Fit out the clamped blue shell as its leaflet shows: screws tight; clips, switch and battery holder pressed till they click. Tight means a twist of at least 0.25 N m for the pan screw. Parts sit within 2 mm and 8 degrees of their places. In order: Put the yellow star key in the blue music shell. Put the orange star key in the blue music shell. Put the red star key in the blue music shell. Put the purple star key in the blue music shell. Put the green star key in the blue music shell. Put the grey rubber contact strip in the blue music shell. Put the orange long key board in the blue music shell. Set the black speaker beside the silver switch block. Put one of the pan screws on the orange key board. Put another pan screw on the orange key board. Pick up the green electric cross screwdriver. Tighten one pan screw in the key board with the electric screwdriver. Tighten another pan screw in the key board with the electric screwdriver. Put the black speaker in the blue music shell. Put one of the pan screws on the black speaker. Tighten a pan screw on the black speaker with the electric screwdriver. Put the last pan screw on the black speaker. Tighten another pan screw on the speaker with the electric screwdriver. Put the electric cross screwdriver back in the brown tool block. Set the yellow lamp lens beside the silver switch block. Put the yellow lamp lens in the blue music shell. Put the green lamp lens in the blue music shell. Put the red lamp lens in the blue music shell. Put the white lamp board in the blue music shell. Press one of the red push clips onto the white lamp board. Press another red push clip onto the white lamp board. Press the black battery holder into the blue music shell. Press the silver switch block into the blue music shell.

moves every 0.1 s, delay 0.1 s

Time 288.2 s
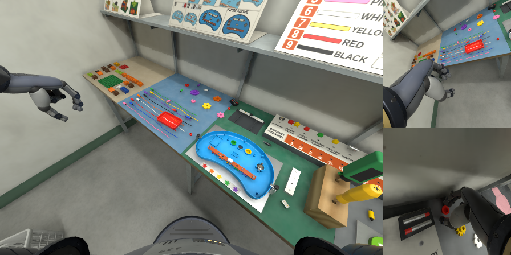C549 R722630281500600500600500506034t515523625i523572625m506571625r490540566l479539560e637556231 L408567321500600500475500403031t515477625i524431626m506430626r490459565l478461559e360551238 E500549

Ri500496500
Rt500505500i500496500m500495500
Ri500498500m500495500
Rt500504499m500499500r500500499l500500499
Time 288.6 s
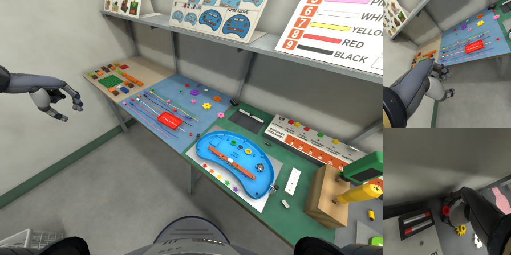C549 R722630281500600500600500506019t515530625i524563625m506564625r490540566l479539560e637556231 L408567321500600500475500403031t515477625i524431626m506430626r490459565l478461559e360551238 E500549

Rt500505498i500497499m500499499r500500497l500500497
Rt500507498i500496499m500498499
R500496500t500505499m500497499r500500497
R500490500r500500497l500501498
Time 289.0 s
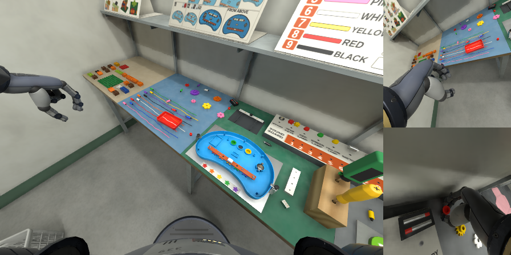C549 R722629282500600500600500507017t515531624i524562625m507564625r490540563l479539557e637556231 L408567321500600500475500403031t515477625i524431626m506430626r490459565l478461559e360551237 E500549

R500485498500497500500r500501498
R498484496500492500500i499498500r500501498l500501498
R495486493500488500500
R492487488500484500500
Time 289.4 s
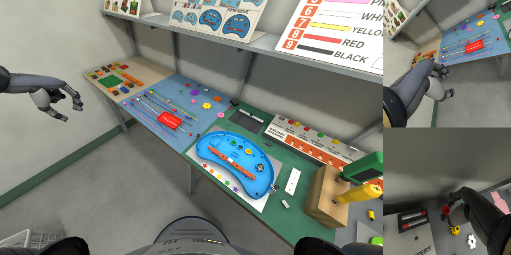C549 R721623280500600500599500517017t515530624i524562626m507564625r490541561l478540555e637557224 L408567321500600500475500403031t515477625i524431626m506430626r490459565l478461559e360551238 E500549

R490489484500481500500
R489491483500480500500e492510466
R488492483501481500500
R488493483501481501500t501505499i500497499
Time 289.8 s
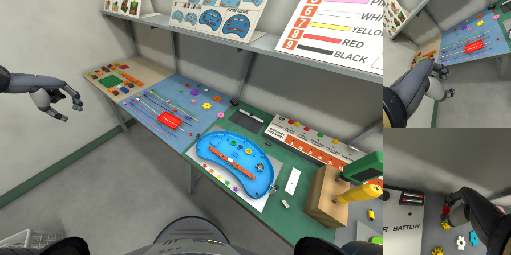C549 R716618273501600500590499543017t515531624i524562626m507564625r490541560l478540555e634560210 L408567321500600500475500403031t515477625i524431626m506430626r490459565l478461559e360551238 E500549

R487494484500481500500t501506499
R483495486500480500500i500496499r500501499l500500499
R477496491500482501500t501504499i499497499
R472496498500485501500
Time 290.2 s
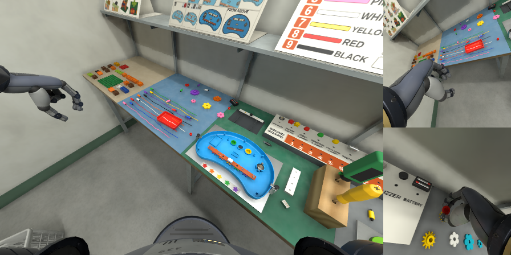C549 R709616267500600500574499567017t515531625i524562625m507564625r490542560l478540554e630563200 L408567321500600500475500403031t515477625i524431626m506430626r490459565l478461559e360551238 E500549

R465496509500490500500t501505498
R458496521500495500500t501506498e493500486
R456497531
R459499536
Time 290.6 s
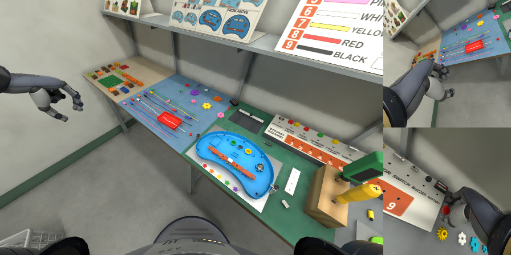C549 R694615274501600501568499574017t516531624i523562625m507564625r490542559l478540554e627564194 L409567321500600500475500403031t515477625i524431626m506430626r490459565l478461559e360551238 E500549

R461501540
R462501542500499501500
R463500542e509499519
R463498542
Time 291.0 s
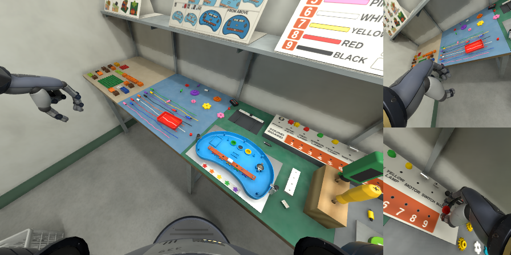C549 R677615290500600500567500574017t516531624i523562625m507564625r490542559l478540554e629561197 L408567321500600500475500403031t515477625i524431626m506430626r490459565l478461559e360551237 E500549

R463497542500499500500
R462499541t500504499
R461499540t500505499
R461498539500499501500
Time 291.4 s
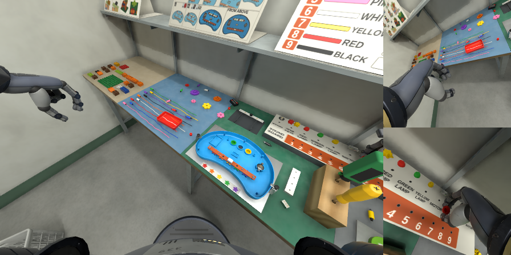C549 R659614311500600500567500575017t516531624i523562625m507564625r490542559l478540554e635558212 L408567321500600500475500403031t515477625i524431626m506430626r490459565l478461559e360551238 E500549

R461498538t500504500
R460499537500499500500
R457499534t500504499r500499501l501500501
R454499530
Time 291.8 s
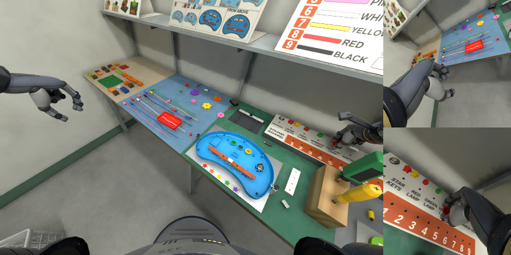C549 R644614325500600500566500575017t515530625i523562625m507563625r490542559l478540554e637556224 L409567321500600500475500403031t515477625i524431626m506430626r490459565l478461559e360551238 E500549

R451499525
R449500520500499500500t500505499
R448500515t500506499
R447499510r499501499l500500499e495493534 Le499500500
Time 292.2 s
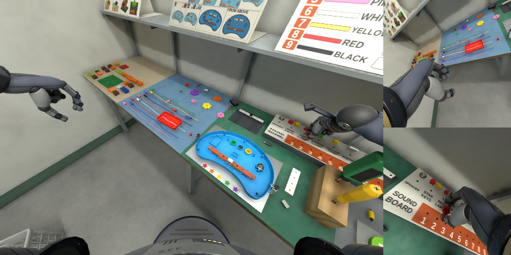C549 R620614335500600500565500576017t515530624i523562625m507564625r490541560l479540555e637554243 L408567321500600500475500403031t515477625i524431626m506430626r490459565l478461559e360551237 E500549

R445499505
R445499501
R445501495
R445500491
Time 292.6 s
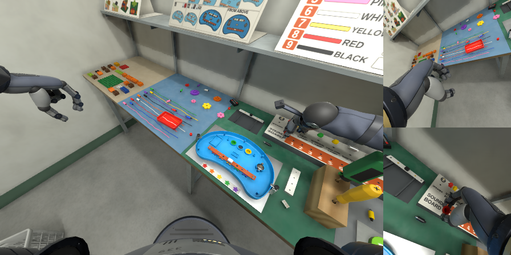C549 R597613336500600500565499576017t515531625i523562625m507564625r490542560l479540554e634551257 L409567321500600500475500403031t515477625i524431626m506430626r490459565l478461559e360551238 E500549

R445500490
R446499490500501500500e483494540
R446500490e477493544
R445503489e472497546
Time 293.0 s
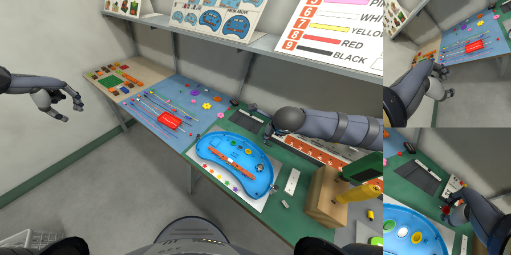C549 R576614332500600501566499575017t515531625i523562625m507564625r490542560l479540554e629551269 L409568321500600500475500403031t515477625i524431626m506430626r490459565l478461559e360551237 E500549

R450508489e471503542
R459511491e473504535
R471513494
R484515497
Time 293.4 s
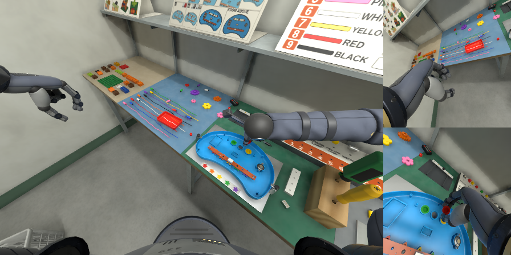C549 R555618328501600501566499575017t515531625i523562625m507564625r490542560l479540554e615551289 L409567321500600500475500403031t515477625i524431626m506430626r490459565l478461559e360551237 E500549

R494514499t501504499
R498509500
R500505500l500500501
Rm500499500r500500501
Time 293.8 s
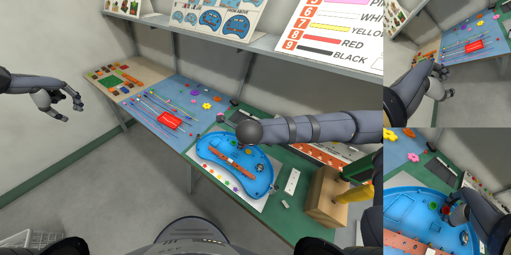C549 R553622328500600500566499575017t515530625i523562625m507563625r490542560l479540554e612553291 L408567321500600500475500403031t515477625i524431626m506430626r490459565l478461559e360551237 E500549

hold
hold
hold
hold
R500500501497500503500
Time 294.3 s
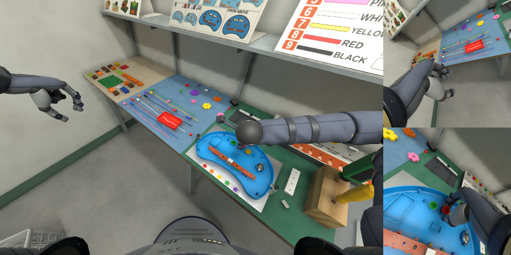C549 R553622328500600500566499575017t515530625i523562625m507564625r490542560l478540555e613554291 L408567321500600500475500403031t515477625i524431626m506430626r490459565l478461559e360551237 E500549

R500501501493500505500
R501501502492500506500
R500501501493500505500
R500500501495500503500
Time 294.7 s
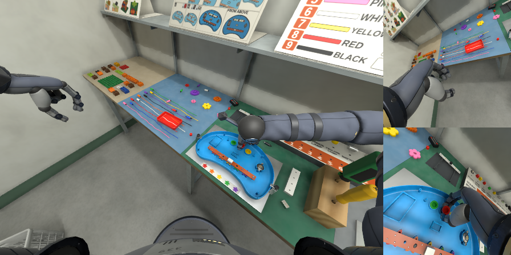C549 R553623328493599491565511575017t515530625i523562625m507564625r490542560l478540555e615553289 L408567321500600500475500403031t515477625i524431626m506430626r490459565l478461559e360551237 E500549

R500500500
R500500500
R500501500
hold
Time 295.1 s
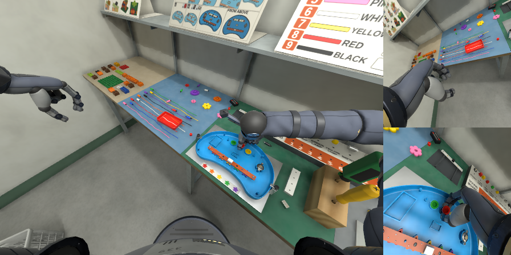C549 R553623328492599488565514574017t515530625i523562625m507564625r490542560l478540555e615553289 L409567321500600500475500403031t515477625i524431626m506430626r490459565l478461559e360551237 E500549

hold
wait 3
Rt500502500i500499500
Rt500501500i500499500m500499500
Rt500498500i500502500m500502500
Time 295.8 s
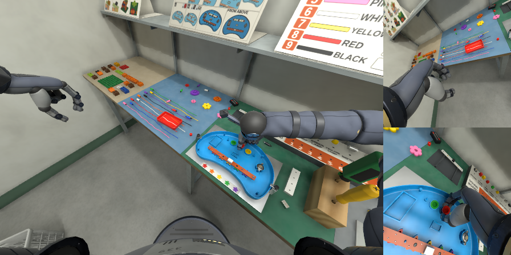C549 R553623328492599488565514574018t515530625i524562626m507564625r490542560l478540555e615554289 L409567321500600500475500403031t515477625i524431626m506430626r490459565l478461559e360551237 E500549

Rt500497500i500503500m500503500
Rt500496500i500504500m500505500
Rt500495500i500506500m500505500r500499501l500500501
Rr500499503l500500502
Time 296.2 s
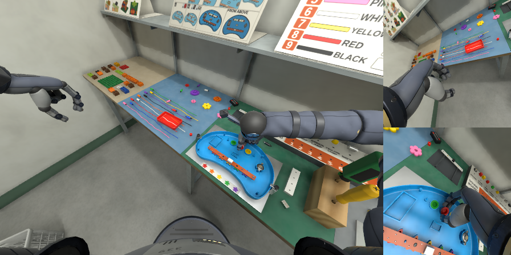C549 R553623328492599488565514575023t515527625i524565626m507567625r490542560l478540555e615554289 L409567321500600500475500403031t515477625i524431626m506430626r490459565l478461559e360551237 E500549

Rr500498503
Rm500502500r500499503l500500502
Rr500500502
R500499500r500500502
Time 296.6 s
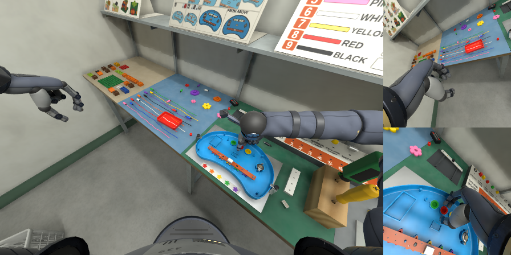C549 R553623328492599488565514574030t515524625i524570625m506569625r490540564l478540557e615554289 L409567321500600500475500403031t515477625i524431626m506430626r490459565l478461559e360551237 E500549

R500496500m500502501l501500501
R500493500
R500493499m500500501
R500494499m500499500l500499501
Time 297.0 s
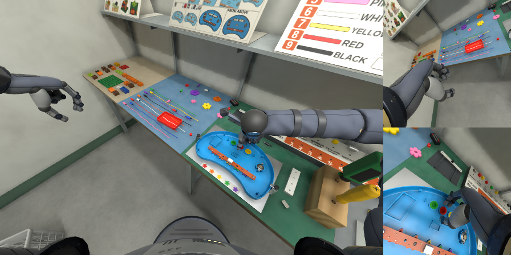C549 R553621328492599488565514575031t515524625i524570625m506571626r490540566l479540558e615553289 L409567321500600500475500403031t515477625i524431626m506430626r490459565l478461559e360551237 E500549

R500495500
R501497500
hold
hold
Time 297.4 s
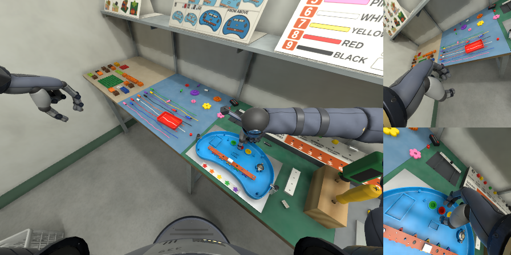C549 R553619328492599488565514575031t515524625i524570625m506570626r490540566l478539559e616552288 L409567321500600500475500403031t515477625i524431626m506430626r490459565l478461559e360551237 E500549

hold
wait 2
R501494503t500503499i500499499m500498499l501500500
R503489507501501500500t500507499i500497500m500496499r500501498l501500499
R508489517502501499500t500502500i500499500m500499500r500501500l501500500e502491498
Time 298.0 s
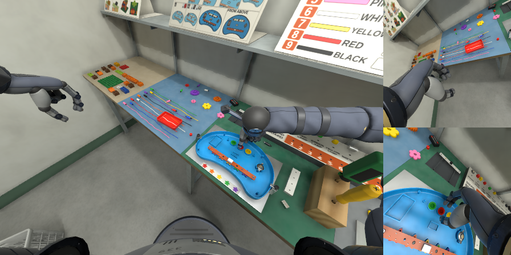C549 R554617329492599489566514574027t515526624i524568625m506568625r490540565l479539559e616551288 L409567321500600500475500403031t515477625i524431626m506430626r490459565l478461559e360551237 E500549

R514491527t500505499i500498500m500498499r500500499l500500499
R518494536502501498500t500499500i500498500m500499500r500500501l500500501
R521497542503501498500t500503500
R523500544503501498500t500503500i500498500m500498500r500501498l500500498
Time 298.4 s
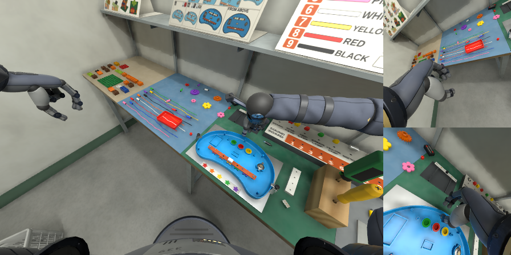C549 R560614341494599491567511574023t515529624i524566625m506567625r490540565l479539559e616548288 L409566321500600500475500403031t515477625i524431626m506430626r490459565l478461559e360551238 E500549

R523501545503501498500t500499500i500499500m500499500r500500501l500500501e496500505
R523503545503501498500e492498508
R524504546503501498500i500501500l500500501 Le500500500
R524506546503501498500
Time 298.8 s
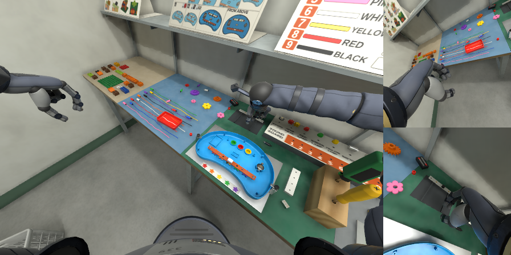C549 R572615363497600495568506573022t515528624i524565625m506566625r490540566l478539560e613548291 L409567321500600500475500403031t515477625i524431626m506430626r490459565l478461559e360551238 E500549

R522507544504501498500l501500500
R521511538503501498500
R518512532503500498500
R512514522
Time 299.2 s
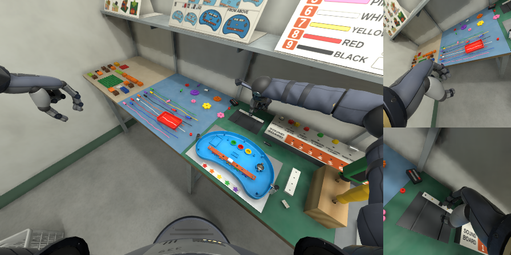C549 R580618379499600498569502572023t515528624i524566625m506566625r490540566l479539560e608551295 L408567321500600500475500403031t515477625i524431626m506430626r490459565l478461559e360551237 E500549

R505514512502500499500
R502511505
R500508501
hold
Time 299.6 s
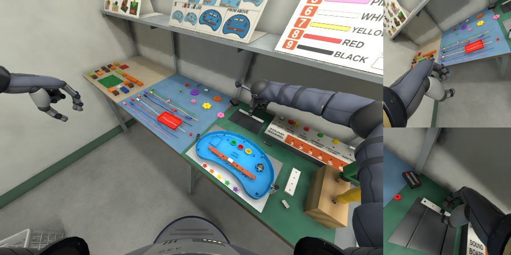C549 R582623383500600500569500572023t515528624i524566625m506566625r490540566l479539560e605555298 L408567321500600500475500403031t515477625i524431626m506430626r490459565l478461559e360551237 E500549

hold
hold
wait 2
R502501501
R503503501
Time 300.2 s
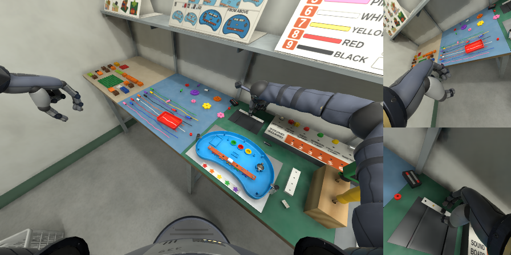C549 R583624384500600500569500572023t515528624i524566625m506566625r490540566l479539560e605555298 L409567321500600500475500403031t515477625i524431626m506430626r490459565l478461559e360551238 E500549

R502506501500499500500
R501507500
R500507500
R500506499
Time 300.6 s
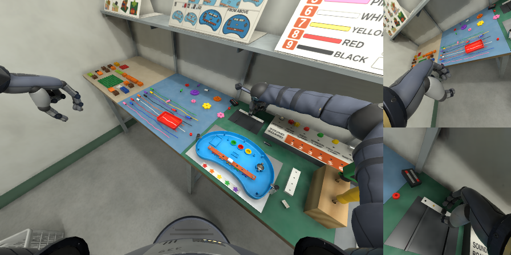C549 R583627384500600500568500573023t515528624i524566625m506566625r490540566l479539560e605556298 L409567321500600500475500403031t515477625i524431626m506430626r490459565l478461559e360551237 E500549

hold
hold
R500500500
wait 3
Rt500503500i500496500m500497500
